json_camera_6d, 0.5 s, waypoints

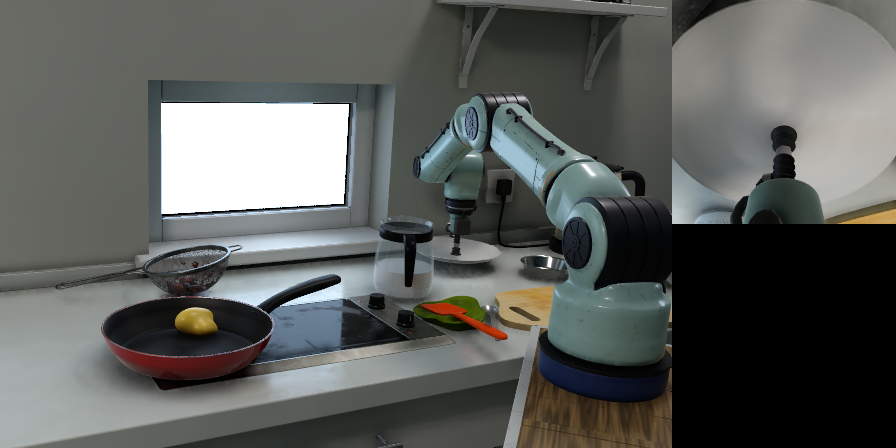R 273 68 1819, -5 97 23, 99 2 13, 0. Camera 497, 5 -97 -23
{"arm": {"position": [0.273, 0.068, 1.819], "rotation": [-0.124, -0.235, 0.964, 0.991, 0.022, 0.133], "gripper": 0.000}}

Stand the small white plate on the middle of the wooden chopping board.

{"arm": {"position": [0.331, 0.048, 1.729], "rotation": [-0.057, -0.232, 0.971, 0.997, 0.031, 0.065], "gripper": 0.000}}
